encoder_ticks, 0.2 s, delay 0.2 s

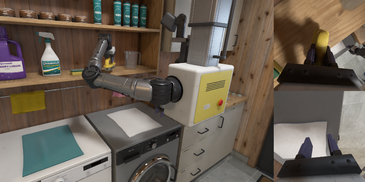R joints 99 20 -129 129 -111 59 20, 345 -77 108, 8 0 -100, -100 -5 -8, 46. L joints 90 34 -51 82 83 -98 1, 628 198 492, 35 -35 -87, -71 -71 1, 26. Torso joints 417. Base. Camera -472 722 653, 78 -55 -31, -57 -82 4
3178,2275,585,3513,781,2718,2281,46,3071,2432,1465,2977,2995,928,2056,26,417,0,0,2048

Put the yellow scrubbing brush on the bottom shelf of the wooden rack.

3042,2291,590,3459,662,2756,2317,46,3101,2342,1439,2762,2947,973,1929,0,418,0,0,2048
